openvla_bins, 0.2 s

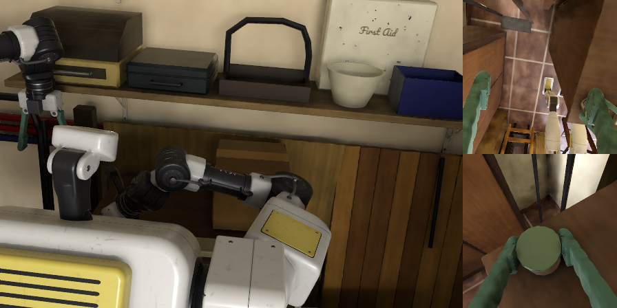R -360 188 1195, -69 41 60, 49 -36 80, 47. L -501 -16 1236, -6 90 44, 99 10 -6, 124. Camera 743, 6 -90 -44

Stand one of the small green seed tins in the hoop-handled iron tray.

128 125 126 128 128 128 77 128 128 128 128 128 128 255
